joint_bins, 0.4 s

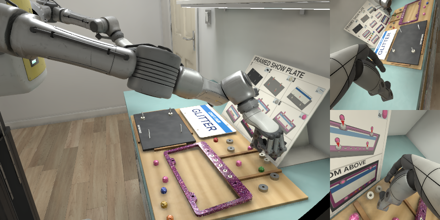R joints 67 29 -87 59 48 -81 121, 786 -252 41, 0 0 -100, 42 -91 0, 14, tips 16 29 122, 17 72 124, 7 47 81, -11 43 71. L joints -20 93 4 138 83 -40 -2, 430 387 211, 0 0 -100, -71 70 0, 14, tips 16 -29 122, 18 -72 123, 7 -47 80, -11 -43 72. Torso joints 789. Base. Camera 364 -862 500, 17 91 -39, 98 -21 -7

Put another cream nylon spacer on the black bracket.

128 125 128 121 129 130 125 34 128 128 128 128 128 128 128 128 128 128 128 128 128 128 128 128 128 128 128 36 128 128 128 128 128 128 128 128 128 128 128 128 128 128 128 128
